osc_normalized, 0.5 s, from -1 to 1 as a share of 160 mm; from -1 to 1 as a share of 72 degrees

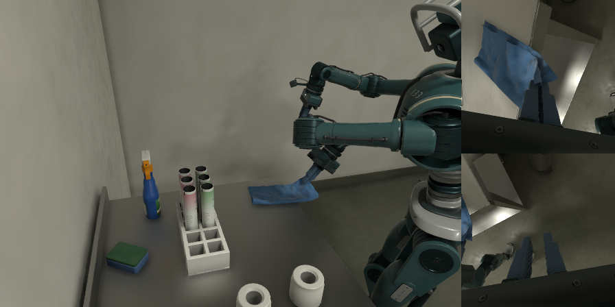R 501 -148 183, 23 15 -96, 51 -86 0, 18. L 394 58 40, 43 44 -79, -56 -55 -62, 3. Camera 131 1067 668, 45 -77 -46, -86 -50 0

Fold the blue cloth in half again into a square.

[0.000, 0.000, 0.000, 0.000, 0.000, 0.000, 0.68, 0.246, 0.160, 0.247, -0.147, 0.172, -0.020, 0.97]
